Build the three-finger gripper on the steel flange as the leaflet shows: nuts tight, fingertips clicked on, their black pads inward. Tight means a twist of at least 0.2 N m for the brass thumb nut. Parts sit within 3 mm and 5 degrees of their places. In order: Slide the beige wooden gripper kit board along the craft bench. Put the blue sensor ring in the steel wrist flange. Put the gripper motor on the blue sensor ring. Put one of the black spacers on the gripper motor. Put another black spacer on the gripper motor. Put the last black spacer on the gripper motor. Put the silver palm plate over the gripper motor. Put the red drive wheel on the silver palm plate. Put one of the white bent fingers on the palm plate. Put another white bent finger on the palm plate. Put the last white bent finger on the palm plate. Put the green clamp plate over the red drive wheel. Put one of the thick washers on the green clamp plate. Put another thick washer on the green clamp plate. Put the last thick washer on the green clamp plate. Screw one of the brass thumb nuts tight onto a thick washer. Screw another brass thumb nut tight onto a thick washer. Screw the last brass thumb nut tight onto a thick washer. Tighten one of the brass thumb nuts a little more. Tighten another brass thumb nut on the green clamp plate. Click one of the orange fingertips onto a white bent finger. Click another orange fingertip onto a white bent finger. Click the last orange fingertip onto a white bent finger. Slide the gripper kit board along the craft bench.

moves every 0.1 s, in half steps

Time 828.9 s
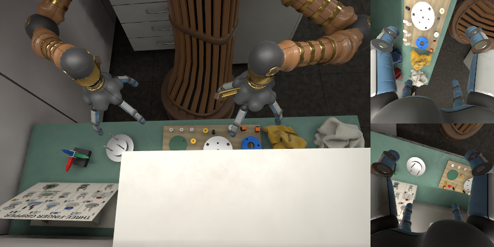C570 R417694340500600500586500448195t500390679i609500679m500609679r391500679e350664408 L533694335500600500414500552195t500610679i610500679m500390679r390500679e616665382

R500498504 L500498504
R498498504
R495498505 B500500502
R491498507500502500500 B500500504
R489498509 B500501505
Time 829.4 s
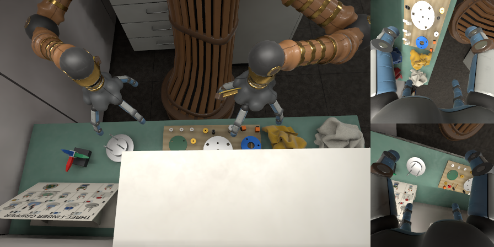C570 R417694340500600501586500448195t500390679i609500679m500609679r391500679e349664408 L534694335500600500414500551195t500610679i610500679m500390679r390500679e616665383

R486498512500502500500e489498509 B500501506
R484500514500504500500e484496512 B500501508
R478500513500504500500e484498514 B501501510
R474498515500504500500e484502516 B501502512
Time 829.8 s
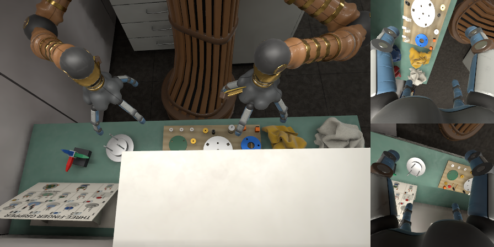C570 R416694340500600500586500448195t500390679i609500679m500609679r391500679e348664407 L538694336500600500413500549195t500610679i610500679m500390679r390500679e619665386

R474498517500506500500e482500516 B500502513
R471498519500506500500e477498519 B500502514
R469498522500506500500e477498521 B501502516
R465498524500508500500e477500523 B501502517
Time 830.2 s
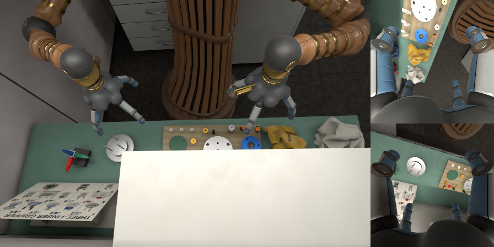C570 R417694340500600500586500448195t500390679i609500679m500609679r391500679e347664406 L544694338500600500411500545195t500610679i610500679m500390679r390500679e623665391

R463500522500508500500e475500525 B500502518
R459498523500506500500e472498527 B500503519
R458498527500508500500e472498529 B501503520
R458498527502508500500e472498529 B501503521
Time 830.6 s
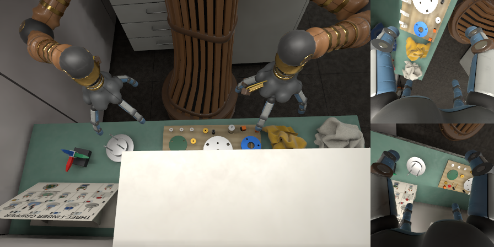C570 R416694340500600500585500448195t500390679i609500679m500609679r391500679e345665404 L553694341500600500408500540195t500610679i610500679m500390679r390500679e628665399

R456498527502508500500e470498530 B501503522
R452498526500510500500e469500534 B501503522
R452498528500510500500e467500536 B501503523
R452500530500508500500e467498536 B500503523
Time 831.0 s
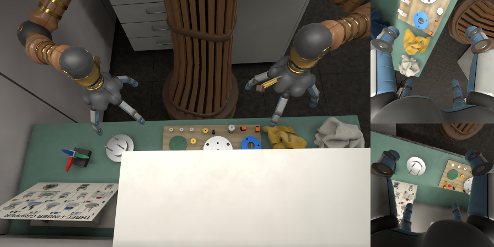C570 R416694339500600500585500448195t500390679i609500679m500609679r391500679e343665401 L562694345500600500406500533195t500610679i610500679m500390679r390500679e634665408

R452500530500508500500e469500536 B500503524
R450498530502510500500e469500538 B501503524
R452498530502510500500e469498538 B501503524
R450500528500510500500e469498538 B501503524
